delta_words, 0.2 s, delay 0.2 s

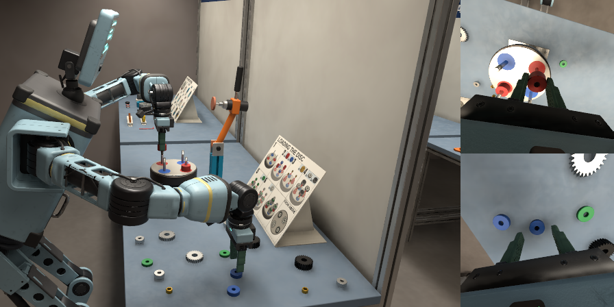R 58 671 1007, 0 100 0, -27 0 96, 57. L -240 494 1502, 0 100 -1, -27 0 96, 35. Base. Camera 719, 2 32 95, 100 -6 0

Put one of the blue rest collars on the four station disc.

R down 5 near 1 tipaway 0 close 4 L right 1 down 5 away 1 close 34 B500500500
